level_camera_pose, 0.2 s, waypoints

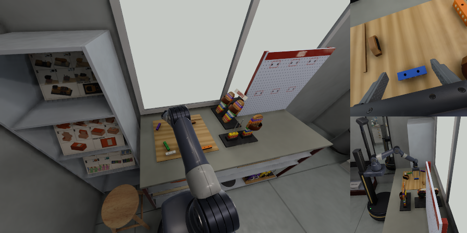R 71 768 673, 60 79 14, 23 0 -97, 90. Base. Head -12 43. Camera 843, 0 68 73, 100 0 0
R518692418560579514523500403090 B500500500 E500500

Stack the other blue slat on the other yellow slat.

R518696419
